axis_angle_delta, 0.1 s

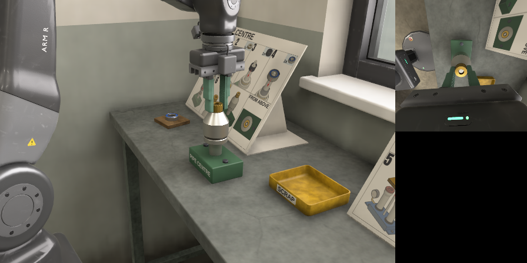R 516 80 160, 0 0 -100, 100 -6 0, 27. Base. Camera 28 -523 425, 54 74 -39, 81 -59 0

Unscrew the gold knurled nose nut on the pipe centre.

position: 0.1 0.0 0.0; rotation: 0.00 0.00 1.00 21.0; gripper: 0.0
base: 0.0 0.0 0.0
